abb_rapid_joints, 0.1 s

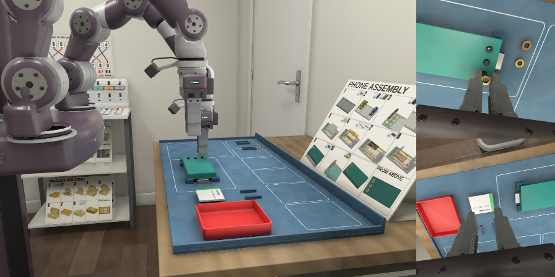R joints -2 4 19 114 0 42 2, 376 -179 173, 0 0 -100, 1 100 0, 28. L joints -19 25 31 90 0 34 19, 437 57 60, 0 0 -100, 1 100 0, 15. Torso joints 660. Base. Camera 274 -927 324, 18 96 -22, 98 -18 -1
T_ROB_R: MoveAbsJ [-1.8,4.0,19.1,114.4,0.0,42.2,2.2], vmax, fine, tool0;
T_ROB_R: g_MoveTo 28.0;
T_ROB_L: MoveAbsJ [-19.4,24.7,31.0,90.2,-0.4,34.1,19.1], vmax, fine, tool0;
T_ROB_L: g_MoveTo 14.9;
Set_torso [660.0];
Set_base [0.0,0.0,0.0];

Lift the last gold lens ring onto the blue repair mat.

T_ROB_L: MoveAbsJ [-17.3,24.2,30.9,90.6,-0.5,34.5,17.0], vmax, fine, tool0;
T_ROB_L: g_MoveTo 0.0;
Set_base [0.1,0.0,0.0];
